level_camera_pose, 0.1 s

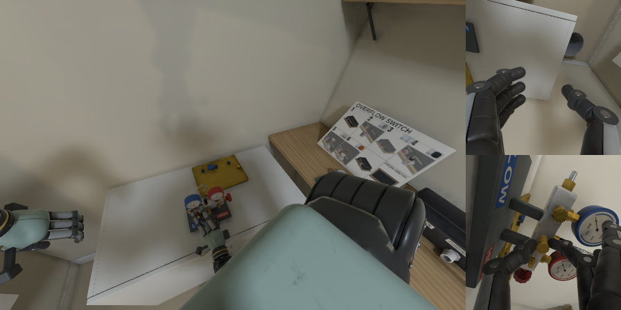R -105 672 291, -37 0 93, -45 -87 -18, 13, tips 0 -17 145, 23 86 142, 0 13 146, -23 82 143. L -449 440 128, -9 98 17, -88 0 -48, 52, tips 0 36 145, 23 -34 147, 0 -34 147, -23 -34 147. Base. Head -40 46. Camera 758, 0 72 70, 100 0 0
R474668323463500593455413482013t500500500i500500500m500500500r500500500 L388610282491598517412500452052t500500500i500500500m500500500r500500500 B500500500 E500500

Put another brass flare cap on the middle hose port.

R474668323463500593500400500000t500512495i500499500m500482492r500496502 E501500
